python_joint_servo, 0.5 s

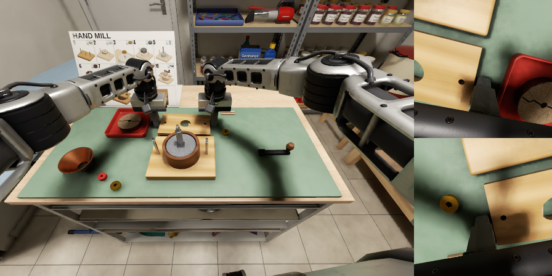R joints 84 12 -104 53 -86 74 -132, 567 -101 37, 0 0 -100, 13 99 0, 0. L joints 78 8 -89 38 -96 80 -157, 596 120 37, 0 0 -100, 13 99 0, 0. Torso joints 473. Base. Head -8 49. Camera 117 -11 473, 65 -9 -76, -14 -99 0
right.servo_j([1.464, 0.213, -1.809, 0.920, -1.498, 1.300, -2.298])
right.gripper.move(0.000)
left.servo_j([1.365, 0.143, -1.557, 0.657, -1.682, 1.402, -2.748])
left.gripper.move(0.000)
torso.move(0.473)
base.move(0.000, 0.000, 0.000)
head.move(-0.139, 0.857)

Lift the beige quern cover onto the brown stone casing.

right.servo_j([1.453, 0.170, -1.806, 0.874, -1.498, 1.299, -2.300])
left.servo_j([1.360, 0.112, -1.559, 0.636, -1.685, 1.396, -2.737])
head.move(-0.138, 0.857)
